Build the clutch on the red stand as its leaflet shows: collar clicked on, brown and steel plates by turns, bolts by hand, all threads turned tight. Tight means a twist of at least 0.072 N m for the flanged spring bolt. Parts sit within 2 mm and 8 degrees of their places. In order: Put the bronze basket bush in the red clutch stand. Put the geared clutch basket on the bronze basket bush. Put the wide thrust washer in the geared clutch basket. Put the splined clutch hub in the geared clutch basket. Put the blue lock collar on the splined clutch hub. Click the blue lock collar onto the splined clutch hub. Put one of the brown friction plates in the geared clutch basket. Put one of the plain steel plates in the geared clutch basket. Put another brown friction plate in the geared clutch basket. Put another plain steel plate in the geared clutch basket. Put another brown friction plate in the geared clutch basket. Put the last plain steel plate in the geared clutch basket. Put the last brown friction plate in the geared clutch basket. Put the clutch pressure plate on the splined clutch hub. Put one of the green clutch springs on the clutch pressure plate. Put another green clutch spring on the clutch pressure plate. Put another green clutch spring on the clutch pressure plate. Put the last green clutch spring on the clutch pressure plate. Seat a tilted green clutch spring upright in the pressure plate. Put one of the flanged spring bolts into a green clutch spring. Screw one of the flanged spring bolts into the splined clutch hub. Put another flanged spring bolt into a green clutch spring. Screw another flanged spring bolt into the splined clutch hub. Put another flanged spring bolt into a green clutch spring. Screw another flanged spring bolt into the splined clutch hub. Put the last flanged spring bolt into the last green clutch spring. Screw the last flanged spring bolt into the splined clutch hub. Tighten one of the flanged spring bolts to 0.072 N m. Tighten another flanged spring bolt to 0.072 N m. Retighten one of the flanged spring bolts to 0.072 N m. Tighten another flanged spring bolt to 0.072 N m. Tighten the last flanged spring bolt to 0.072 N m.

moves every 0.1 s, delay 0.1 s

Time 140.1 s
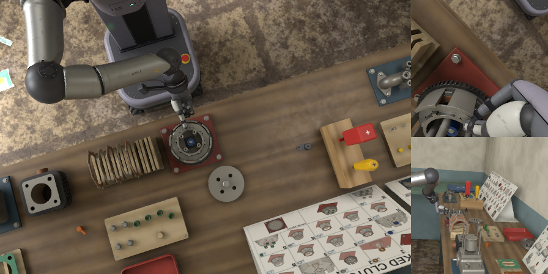C583 R484759289524525406506596527000t513534605i514544606m506537554r492536548e415689301

Rt500496500i499503500
Rt500495500i499504500
Rt500497500i499506500m500500502r500499503
Rt500499500m500498504r500498505
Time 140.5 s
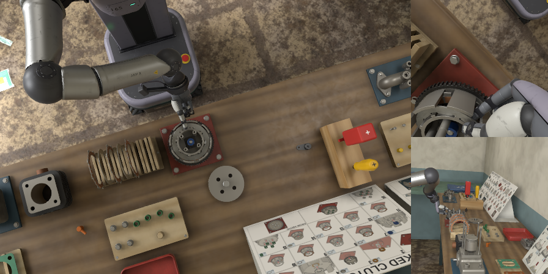C583 R484759289524527407506595530000t512530605i514546605m506537554r492536548e414689301

Rt500501500i499504500m500499506r500498506
hold
Ri500502500m500501503r500500503
Rm500500502
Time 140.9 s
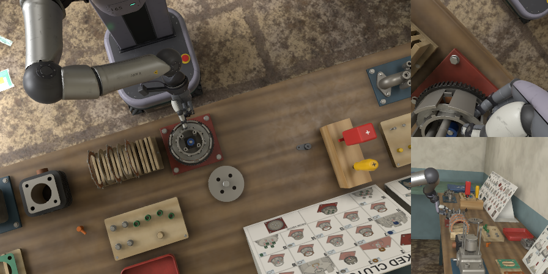C583 R484759289524527407506595529002t512529605i513550605m506536559r492534553e414689301

Ri500501500m500500502
Rr500500501
hold
hold
Ri499500501
R500500499
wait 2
